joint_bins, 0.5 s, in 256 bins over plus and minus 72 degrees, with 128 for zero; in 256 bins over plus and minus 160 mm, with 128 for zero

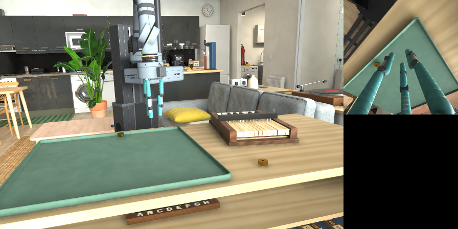R joints 55 -24 28 136 -4 19 -7, 380 -261 97, 0 0 -100, 48 88 0, 40. Torso joints 790. Base. Camera 1149 -894 303, -71 68 -21, 70 72 -4

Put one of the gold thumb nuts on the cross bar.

150 127 136 123 130 124 72 79 128 128 128 128
